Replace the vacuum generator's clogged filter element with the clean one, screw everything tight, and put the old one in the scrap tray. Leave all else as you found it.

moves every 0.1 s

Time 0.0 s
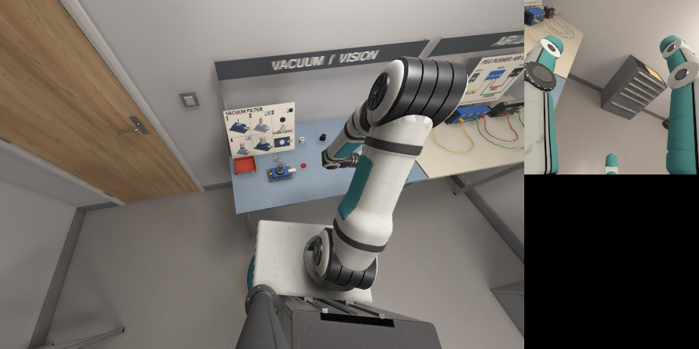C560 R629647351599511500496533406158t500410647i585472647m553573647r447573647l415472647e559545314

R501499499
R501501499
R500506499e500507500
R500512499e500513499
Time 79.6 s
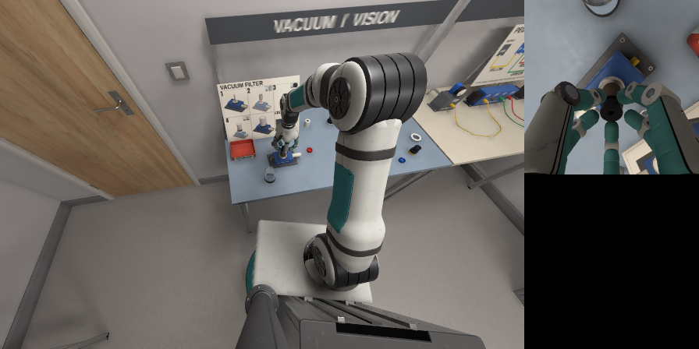C560 R529670387501600500512500599032t500476647i523492646m514519646r486519646l477493647e542543309

R501499499500553500500
R501499499500553500500
R501499499500553500500
R501499499501553500500
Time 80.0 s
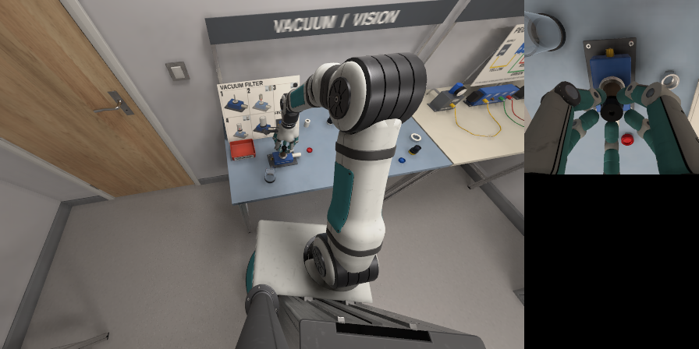C560 R529670387500600499579500561032t500476647i523492646m514519646r486519646l477493647e542543309

R501499499501553500500
R501499499500553500500
R501499499500553500500
R501499499500553500500
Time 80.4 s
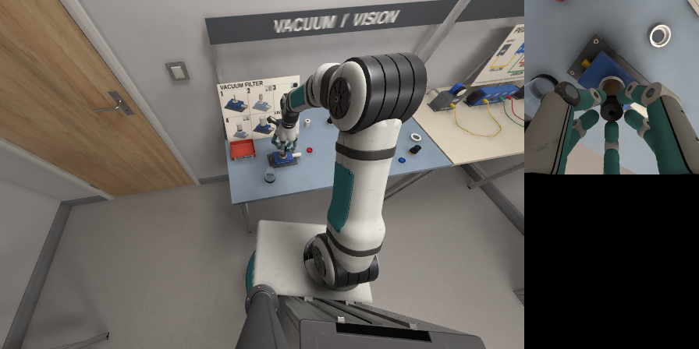C560 R529670387500600500599500486032t500476647i523492646m514519646r486519646l477493647e542543309

R501499498500553500500
R501499499501553500500
R500499499501553500500
R500499499500538500500
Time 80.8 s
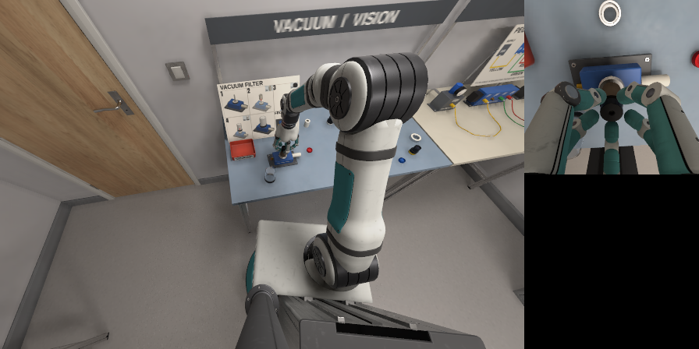C560 R529670387500600500560500420032t500476647i523492646m514519646r486519646l477493647e542543309

R501499499500516500500
hold
hold
hold
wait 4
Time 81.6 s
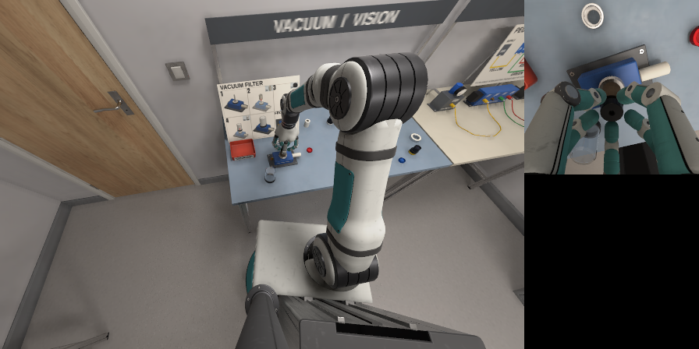C560 R529670387500600500548500412032t500476647i523492646m514519646r486519646l477493647e542543309

Rt500503500i499501500m499499500r501498500l503501500
R501500498500499500500t500505500i496502500m498497500r503496500l505501500
R501500498500498500500t500505500
R501499499t500505500i496501500m498497500r503496500l505501500
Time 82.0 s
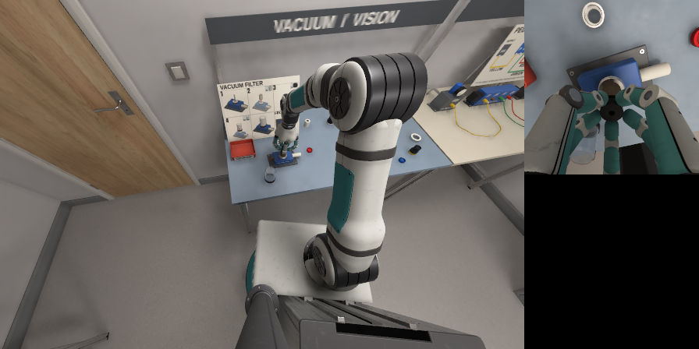C560 R529670387500600500549500413025t500480647i520494647m513517646r488516647l481494647e542543309

R501499499500497500500t500500499i496501500m497497501r503496500l505502500
R501499499500494500500i495501500m497497500r500499500l501500499
R501499499500484500500t500505498i496501498m498497498r503496498l505502497
R501499499500472500500t500511496i490503494m495492494r507491494l512504493
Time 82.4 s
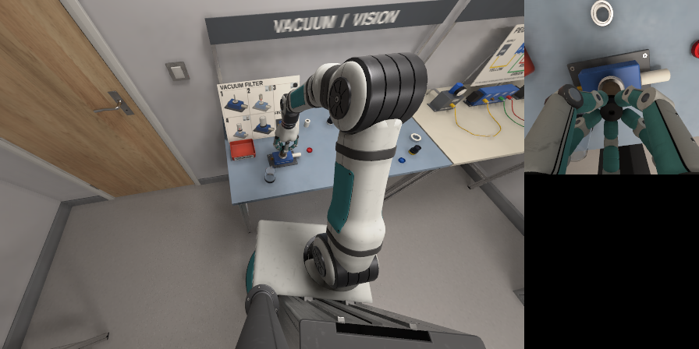C560 R529670387500600500564500423023t500480647i519494647m511516647r488515647l482494647e542543309

R500499499500460500500t500514494i485505491m492488491r511487491l517506491
R501499499500451501500t500512494i486504492m493488492r510488491l515505491
R501499499500448501500t500512494i485504491m492487491r510487490l516505491
R501498499500447500500t500513493i483504490m491485490r511485489l517505490
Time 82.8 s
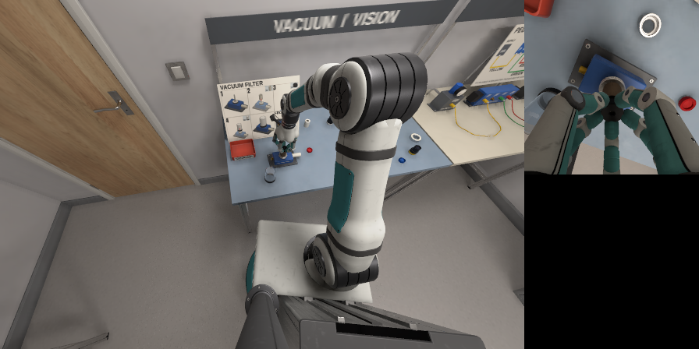C560 R529670387500600500599500484021t500482647i518495646m511516646r489515646l483495646e542543309

R501498499500447500500
R501498499500447500500
R501498499500447500500
R500498499500447500500
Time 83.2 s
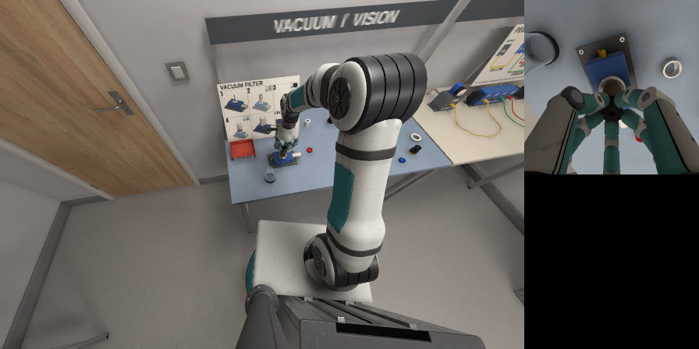C560 R529670387500600500580500559021t500482647i518494646m511516646r489515646l483495646e542543309

R500498499500447500500
R500498499500447500500
R500498499500446500500
R500498499500446501500
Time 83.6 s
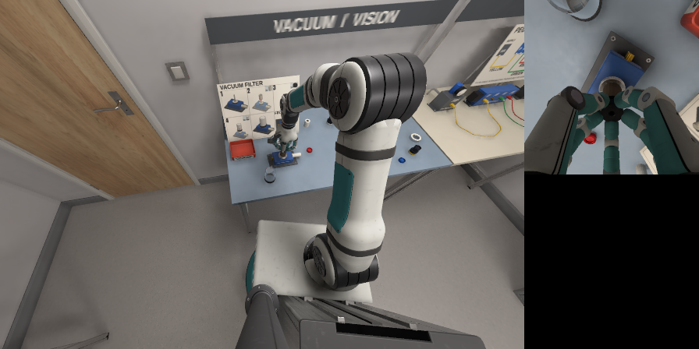C560 R529670387500600500513500599021t500482647i518494646m511516646r489515646l483495646e542543309

R500498499500447501500
R500498499500447500500
R500498498500447500500
R500498498500447500500
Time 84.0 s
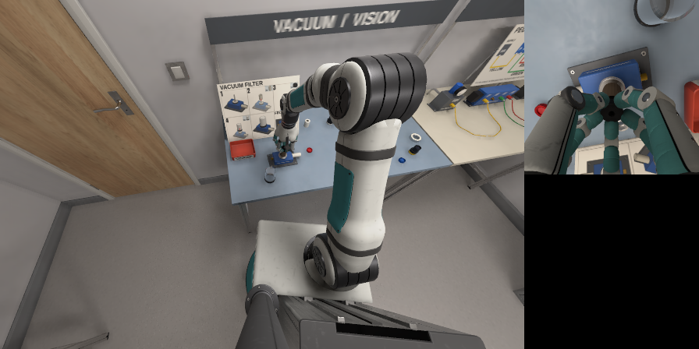C560 R529670387500600500439500579021t500482647i518494646m511516646r489515646l483495646e542543309

R500498498500447500500l518504490
R500498498500447500500
R500498498500447501500
R500498498500447501500
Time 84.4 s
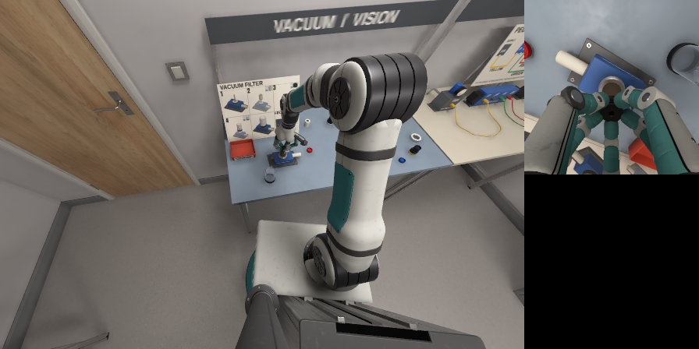C560 R529670387500600500401500512021t500482647i518494646m511515645r489514646l483495647e542543309

R501498498500447500500
R501498498500447500500
R500498498500447500500
R501499498500447500500
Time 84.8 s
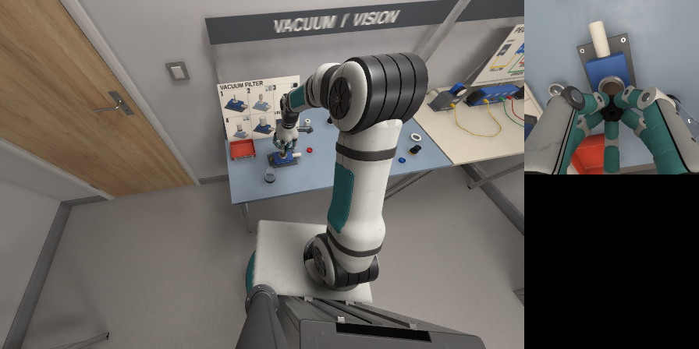C560 R529670387500600500422501438021t500481647i518494646m511515645r489514646l483495646e542543309

R501499498500447500500
R501499498500447500500
R501499498500447500500
R501498499500462500500
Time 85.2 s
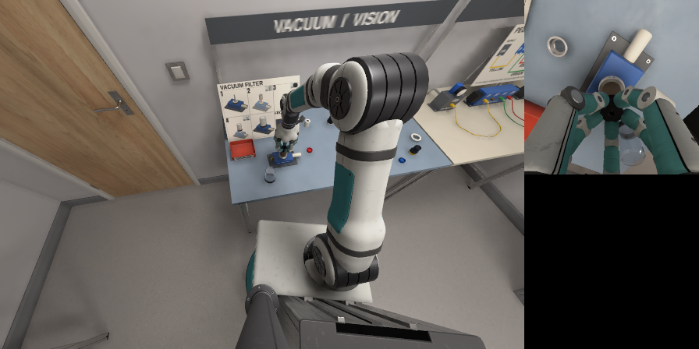C560 R529670387500600501487501401021t500481647i518494646m511515645r489514646l483495646e542543309

R501496499500484500500
hold
Rt500511495i487505493m493489494r508489493l515502493
R501499499t500510496i489505494m494491495r507490494l513501494
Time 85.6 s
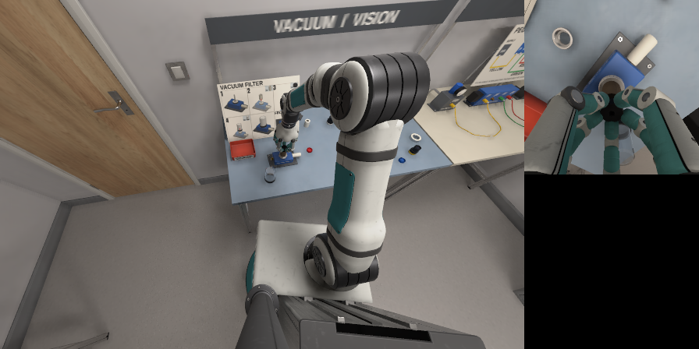C560 R529669387500600500494500400021t500481647i518494646m511515646r489515646l483494647e542542308

Rt500510495l513501493
R501498499
R501494499i488504494l513502493
R501487498
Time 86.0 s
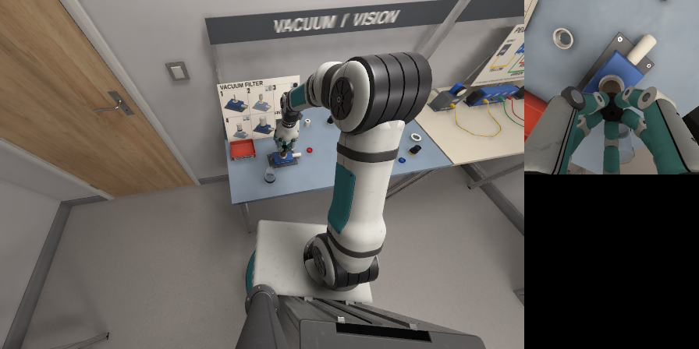C560 R529667387500600501494501400021t500481647i518494646m511516646r489515646l483494647e542542308

R505485491500503500500
R512488480499506500500
R519495470500510500500
R523502463500513500500
